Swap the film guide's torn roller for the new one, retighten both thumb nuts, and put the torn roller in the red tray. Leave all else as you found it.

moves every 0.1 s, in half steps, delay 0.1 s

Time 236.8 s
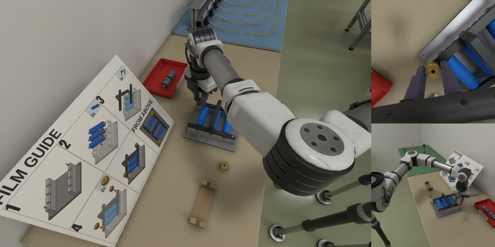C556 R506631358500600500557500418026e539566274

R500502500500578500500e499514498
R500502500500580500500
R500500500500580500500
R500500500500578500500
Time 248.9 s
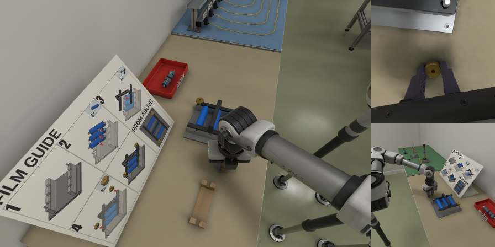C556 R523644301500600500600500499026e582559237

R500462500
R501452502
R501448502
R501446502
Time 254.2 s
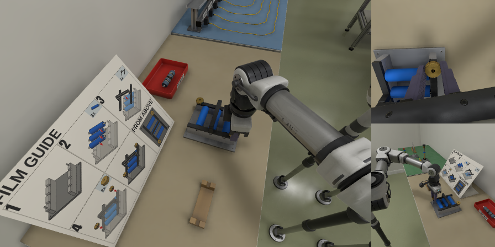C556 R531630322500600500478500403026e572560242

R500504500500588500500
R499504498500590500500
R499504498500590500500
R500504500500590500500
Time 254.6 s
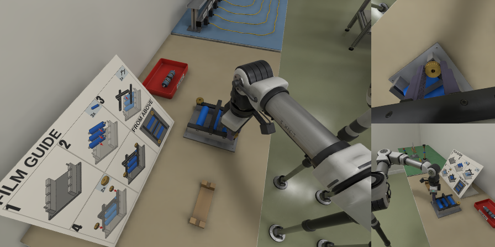C556 R531630322500600500425500434026e572564241

R500504500500590500500
R500504500500590500500
R499504498500588500500
R499504498500588500500
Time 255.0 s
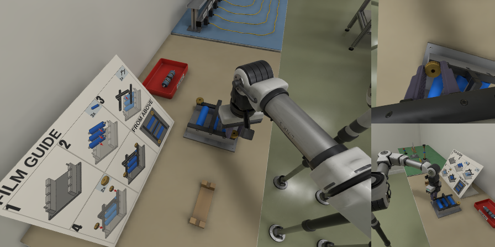C556 R531630322500600500401500483026e571567241

R500504500500590500500
R500504500500590500500
R500504500500590500500e497522500
R499504498500590500500
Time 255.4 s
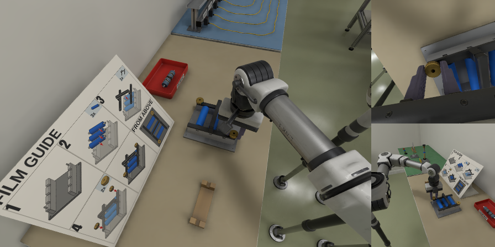C556 R531630322500600500410500544026e571569240

R499504498500590500500
R499504498500588500500
R498504501500588500500
R498504501500590500500
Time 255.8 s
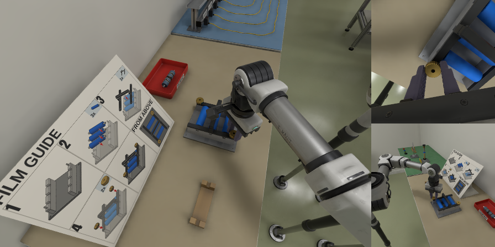C556 R531630322500600500459500591026e571573240

R500504500500590500500
R500506500500590500500
R500506500500588500500
R500506500500590500500
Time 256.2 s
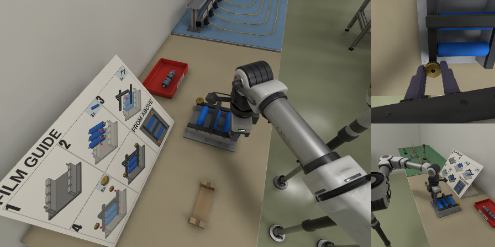C556 R531630321500600500520500598026e571574240

R500504500500586500500
R499504498500572500500
R499504498500554500500
R497504500500530500500
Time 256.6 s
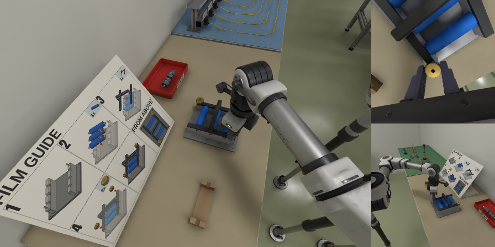C556 R531630321500600500571500571026e571576240

hold
hold
R500504500500500500515
R499504498498500501511
hold
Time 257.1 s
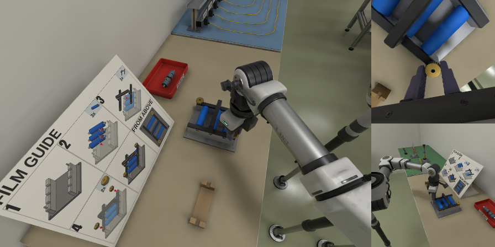C556 R531630321500600500579500561026e570576240

R499504498500500500500
hold
hold
R501500502500496500500
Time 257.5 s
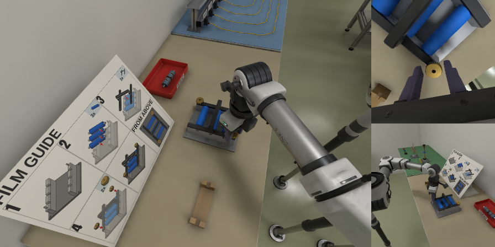C556 R531630321500600500579500561037e571576240

R500500500500480500500
R498500501500456500500e497502503
R500500500500428500500
R501500502500408500500
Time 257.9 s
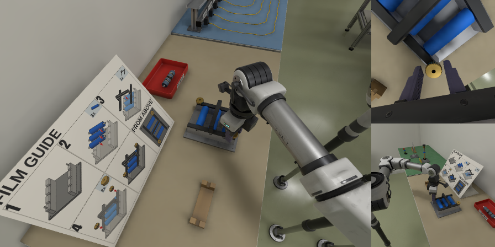C556 R531630321500600500570500572037e570576240

R500500500500396500500
R500500500500394500500
R500500500500394500500
R500500500500394500500
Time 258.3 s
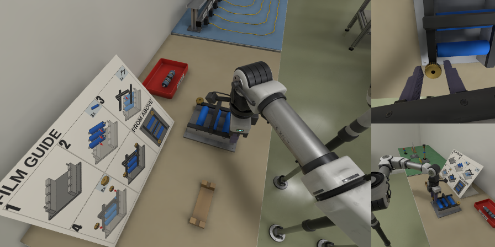C556 R531630321500600500508500600037e571574240

R500500500500394500500
R500500500500394500500
R500498500500394500500e503492497
R500498500500394500500
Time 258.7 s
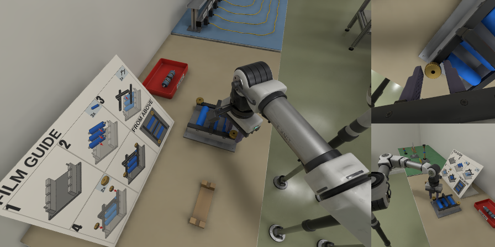C556 R531630321500600500438500579037e571571240

R500500500500394500500
R500500500500392500500
R500500500500392500500
R500498500500394500500
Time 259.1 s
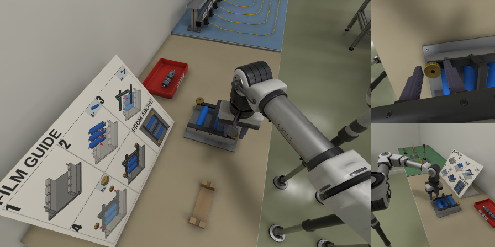C556 R531630322500600500403500525037e571568241

R500498500500394500500
R500498500500394500500
R500500500500394500500e501488502
R500500500501394502500
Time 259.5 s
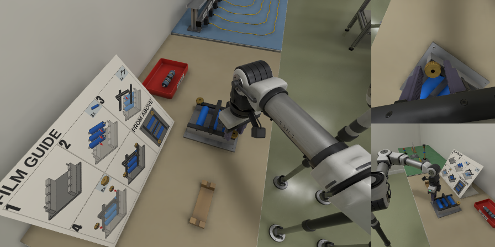C556 R531630322500600500417500444037e571564241

R499500498500394500500
R500500500500394500500
R500500500500394500500
R502500499500394500500
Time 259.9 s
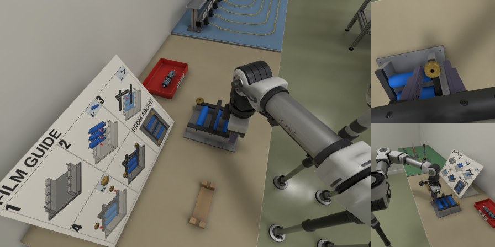C556 R531630321500600500478500403037e572561242

R500500500500394500500
R500500500500394500500
R500500500500394500500e502480506
R502500499500394500500
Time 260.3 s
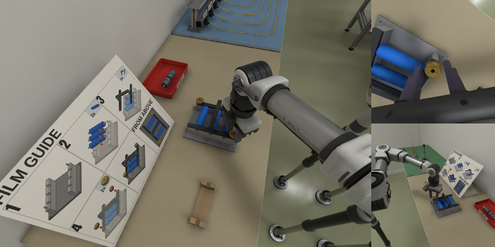C556 R531630321500600500550500413037e573556243

R501500502500394500500
R501498502500396500500
R498498501500414500500
R500498500500438500500e501488504
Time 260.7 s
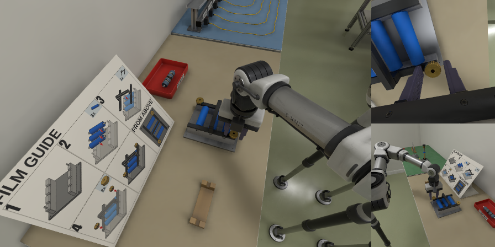C556 R531630321500600500595500470037e573551244

R500500500500466500500
hold
R500500500500498500500
hold
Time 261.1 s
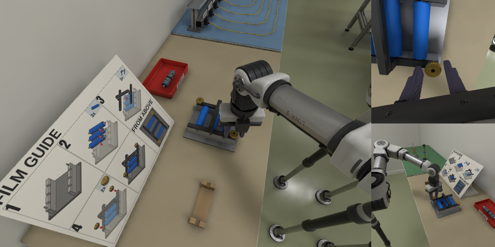C556 R531630321500600500600500499037e573549245

R500500500500500500463
hold
hold
hold
R500500500500504500500
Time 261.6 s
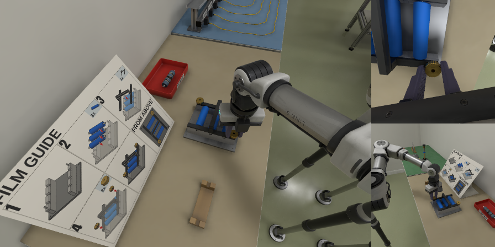C556 R531630321500600500600500499026e573549245

R500500500500522500500
R500500500500544500500
R500500500500572500500
R500500500500592500500
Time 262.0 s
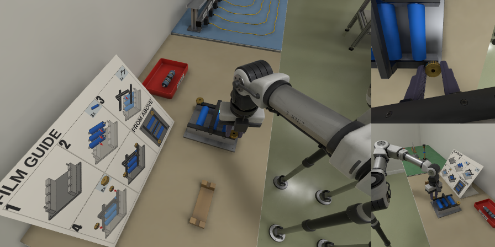C556 R531630321500600500599500484026e573550244

R500500500500604500500
R500500500500606500500
R500500500500606500500e496532493
R500500500500606500500
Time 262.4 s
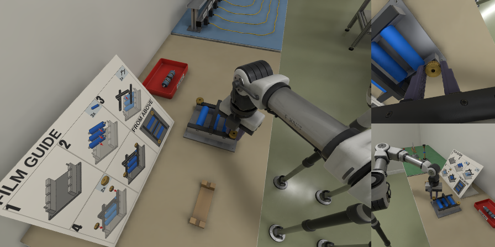C556 R531630321500600500566500425026e573554243

R500500500500606500500
R499500498500606500500
R499500498500606500500
R499500498500606500500
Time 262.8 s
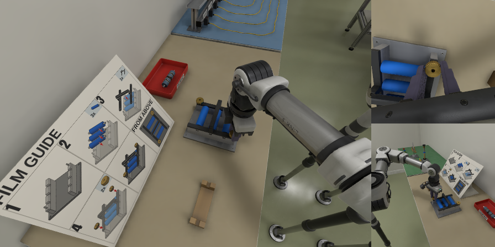C556 R531630322500600500498500400026e572560242

R500500500500606500500
R500500500500606500500
R500500500500608500500
R499500498500608500500
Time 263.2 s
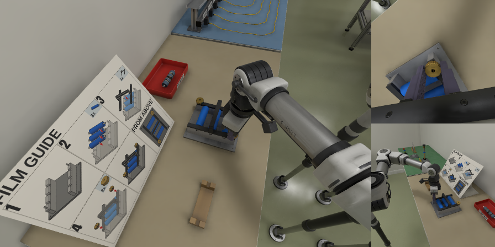C556 R531630322500600500431500428026e572564241

R499500498500606500500
R499500498500606500500
R499500498500606500500
R499500498500606500500e499524496
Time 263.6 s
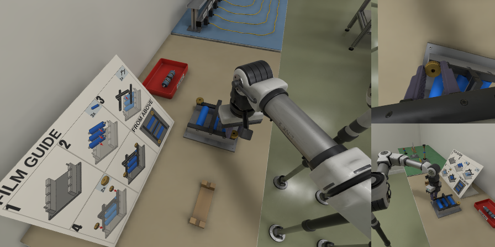C556 R531630322500600500400500495026e571567241

R499500498500606500500
R499500498500606500500
R499500498500606500500
R499500498500606500500
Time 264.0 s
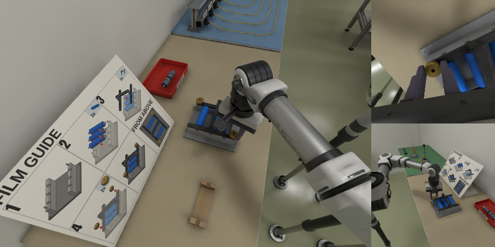C556 R531630322500600500423500564026e571571240

R499500498500606500500
R499500498500606500500
R499500498500606500500
R499500498500608500500
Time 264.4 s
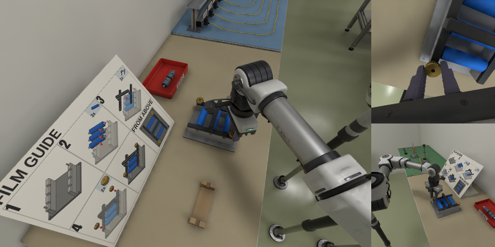C556 R531630322500600500488500599026e571574240

R499500498500608500500
R499500498500602500500
R499500498500584500500
R499500498500564500500
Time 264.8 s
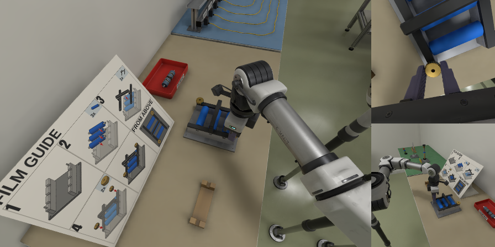C556 R531630321500600500558500581026e570576240

R499500498500536500500
hold
hold
hold
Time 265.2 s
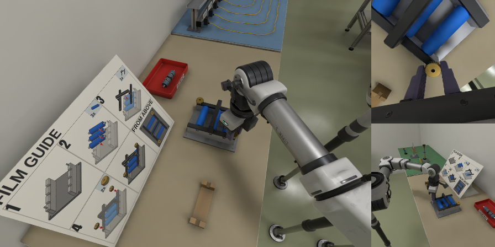C556 R531630321500600500580500560026e570577240

R499500498500498500515
R499500498500498500511
hold
R500500500
R501500502500488500500
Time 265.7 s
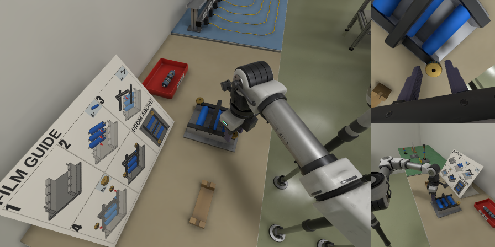C556 R531630321500600500579500561041e570577240

R501500502500470500500e498502501
R500500500500442500500
R500500500500416500500
R500500500500400500500
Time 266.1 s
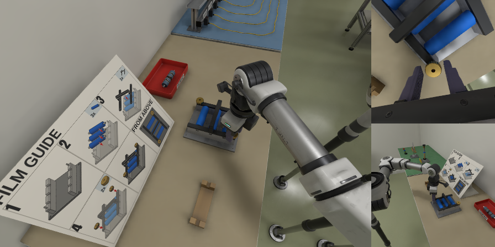C556 R531630321500600500565500576037e570577240

R500500500500396500500
R500502500500394500500
R500502500500394500500e502494499
R500500500500394500500
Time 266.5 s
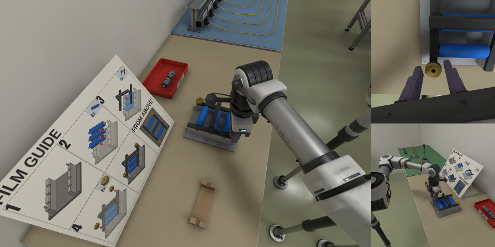C556 R531630321500600500499500600037e571574240

R498498501500394500500
R498500501500392500500
R500500500500394500500
R502500499500394500500
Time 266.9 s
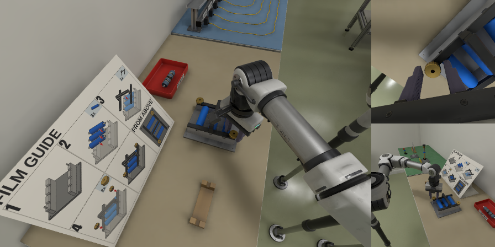C556 R531630322500600500431500572037e570571241

R502500499501394502500
R500500500501394502500e504492499
R500500500500394500500
R500500500500394500500
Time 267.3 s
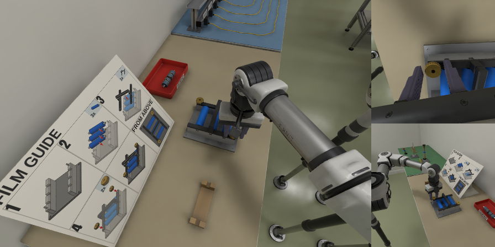C556 R531630321500600500400500506037e571568241

R500500500500394500500
R500500500500394500500
R500500500500392500500
R500500500500392500500
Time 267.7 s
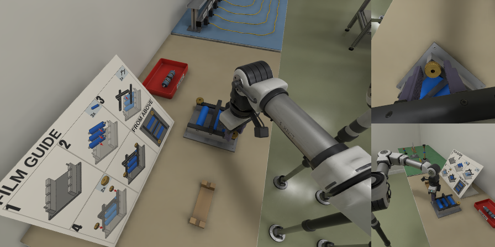C556 R531630321500600500423500437037e572565241

R500498500500394500500e503486500
R500498500500394500500
R500500500500394500500
R500500500500394500500
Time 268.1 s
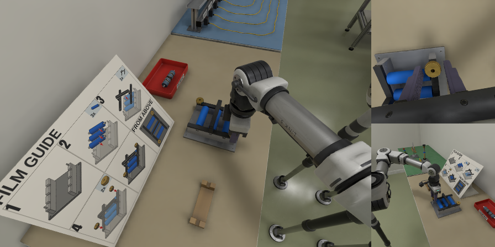C556 R531630321500600500487500401037e572561242

R500500500500394500500
R498500501500394500500
R498500501500394500500
R500500500500394500500e502480506
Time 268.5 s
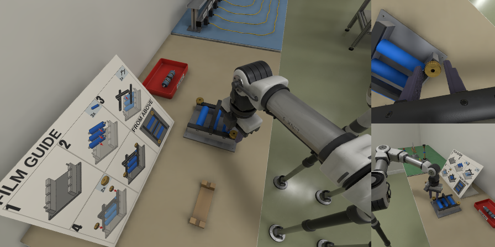C556 R531630321500600500558500418037e572556243

R502500499500394500500
R500500500500404500500
R500500500500424500500
R498500501500452500500
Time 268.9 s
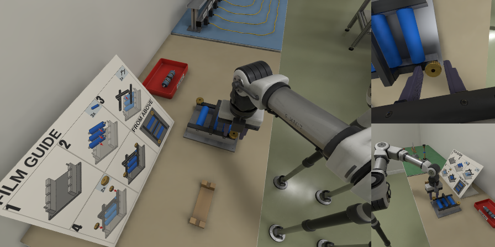C556 R531630321500600500597500478037e573551244

R500500500500478500500
hold
hold
hold
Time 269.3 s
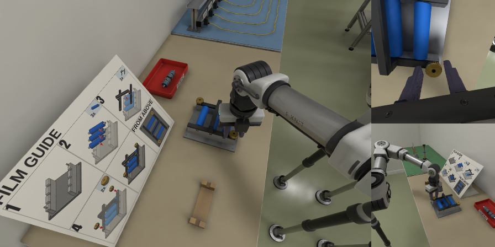C556 R531630321500600500600500499037e573549245

R500500500500500500463
hold
hold
hold
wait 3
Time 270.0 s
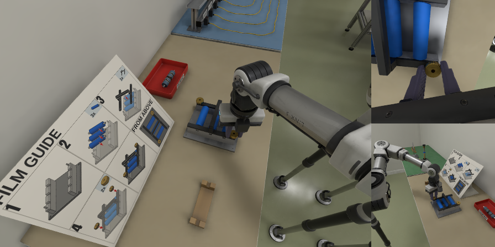C556 R531630321500600500600500499026e573550245

hold
R497500500500512500500
R499500498500532500500
R499500498500558500500
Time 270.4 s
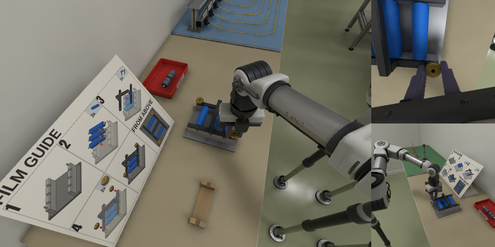C556 R531630321500600500600500494026e573550244

R499500498500584500500e496526493
R499500498500600500500
R499500498500606500500
R500500500498608501500
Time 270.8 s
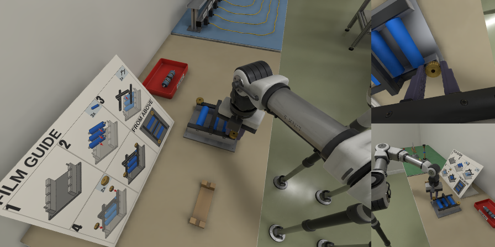C556 R531630322500600500579500439026e573554243

R500500500500608500500
R500500500500606500500
R500500500500606500500e498528494
R499500498500606500500
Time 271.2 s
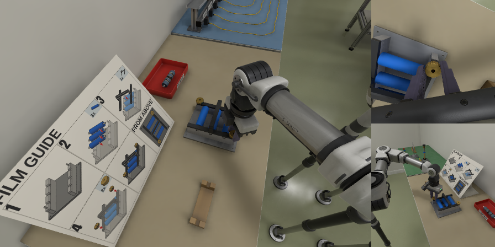C556 R531630322500600500517500401026e572558242

R499500498500606500500
R499500498500606500500
R500500500500606500500
R500502500500606500500
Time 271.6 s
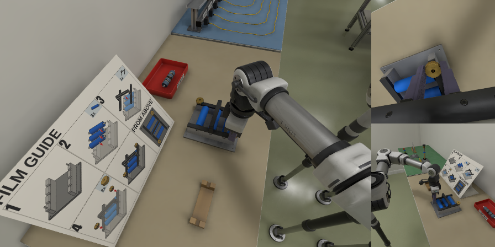C556 R531630322500600500445500416026e572563241

R500502500500608500500
R500502500500608500500
R500502500500606500500
R500500500500606500500
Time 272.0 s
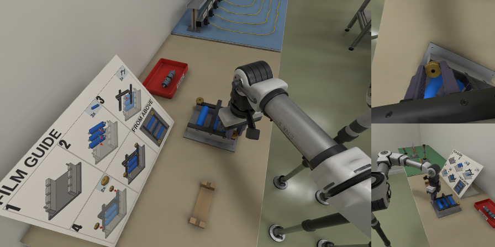C556 R531630322500600500405500468026e571566241

R500500500500606500500
R500500500500606500500e497522500
R500500500500606500500
R500502500500606500500
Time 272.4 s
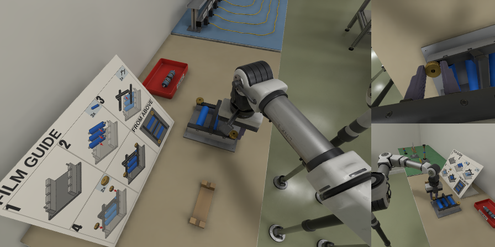C556 R531630322500600500413500549026e571570240

R500502500500608500500
R500502500500608500500
R500502500500606500500
R500502500500606500500
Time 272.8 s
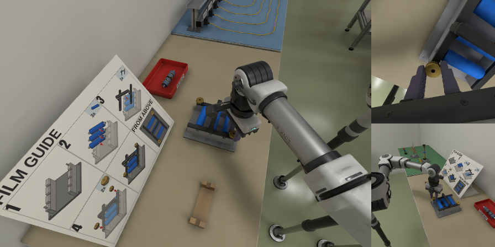C556 R531630322500600500470500595026e571573240

R502502499500606500500
R502502499500606500500
R502502499500606500500
R502502499500596500500
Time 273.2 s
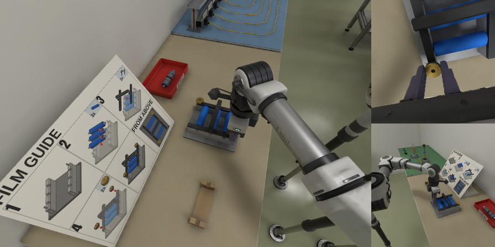C556 R531630321500600500542500591026e571575240

R502502499499576498500
R502500499499548498500
R502500499500522500500
hold
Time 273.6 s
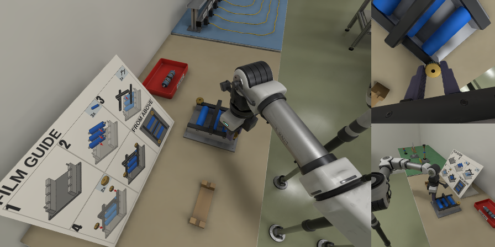C556 R531630321500600500579500562026e570577240

hold
R502500499499500498514
R502500499500500500511
hold
hold
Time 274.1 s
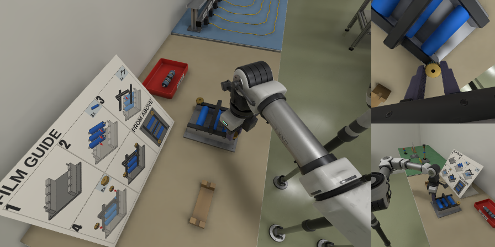C556 R531630321500600500580500560026e571577240

hold
R500500500
R500500500499496498500e497506500
R500500500499478498500
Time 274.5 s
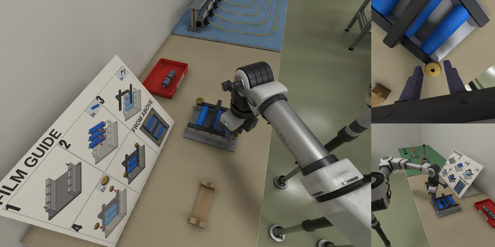C556 R531630321500600500580500560037e571577240

R500500500500456500500
R500502500500428500500
R500500500500408500500
R500500500500396500500
